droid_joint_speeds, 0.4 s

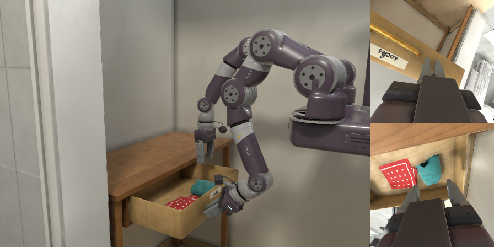R joints -17 65 3 81 0 31 17, 513 -52 836, 0 0 -100, 0 -100 0, 71. L joints -9 61 72 73 7 -75 -153, 377 167 726, 76 0 -65, -25 92 -30, 13. Torso joints 761. Base. Camera -60 1017 1203, 52 -83 -18, -85 -53 0

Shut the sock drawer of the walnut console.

[0.00, 0.00, 0.00, 0.00, 0.00, 0.00, 0.00, 0.24, 0.02, -0.01, -0.04, -0.01, -0.02, 0.05, -0.02, 0.86, 0.000, 0.000, 0.000, 0.000]
